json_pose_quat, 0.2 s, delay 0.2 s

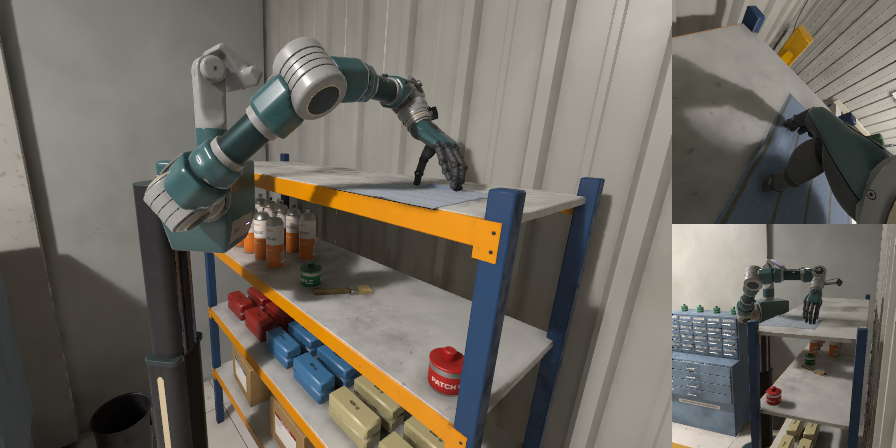R 585 3 1415, -4 -5 -100, 74 -67 1, 90, tips 16 -5 125, 20 100 126, 5 101 126, -13 102 121, -27 99 105. Camera 427 -751 1490, -9 97 -24, 99 10 3
{"arm": {"position": [0.585, 0.003, 1.415], "rotation": [0.014, 0.913, 0.408, -0.026], "gripper": 0.090, "thumb": [0.016, -0.005, 0.125], "index": [0.020, 0.100, 0.126], "middle": [0.005, 0.101, 0.126], "ring": [-0.013, 0.102, 0.121], "little": [-0.027, 0.099, 0.105]}}

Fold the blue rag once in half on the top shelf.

{"arm": {"position": [0.579, 0.001, 1.409], "rotation": [0.009, 0.912, 0.410, -0.030], "thumb": [0.015, -0.005, 0.125], "index": [0.022, 0.103, 0.125], "little": [-0.028, 0.101, 0.104]}}
